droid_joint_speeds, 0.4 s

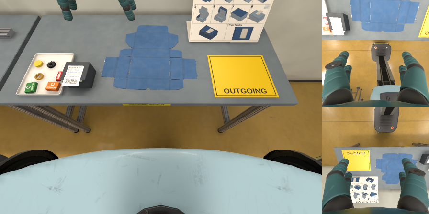R joints 161 41 -120 94 -39 109 138, 360 -200 1334, 0 0 -100, 0 100 0, 112, tips 19 -66 131, 19 66 131, -19 66 131, -19 -66 131. L joints 138 34 -108 95 129 -98 147, 423 130 1240, 0 0 -100, 0 -100 0, 112, tips 19 66 131, 19 -66 131, -19 -66 131, -19 66 131. Torso joints 742. Base. Head 0 66. Camera 113 0 1418, 41 0 -91, 0 -100 0

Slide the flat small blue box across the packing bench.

[0.00, 0.00, 0.00, 0.00, 0.00, 0.00, 0.00, 0.00, 0.000, 0.000, 0.000, 0.000, 0.000, 0.000, 0.000, 0.000, 0.000, 0.000, 0.000, 0.000, -0.10, 0.00, 0.05, -0.04, -0.08, 0.02, -0.35, 0.00, 0.000, 0.000, 0.000, 0.000, 0.000, 0.000, 0.000, 0.000, 0.000, 0.000, 0.000, 0.000, 0.000, 0.000, 0.000, 0.000, 0.00, 0.00]
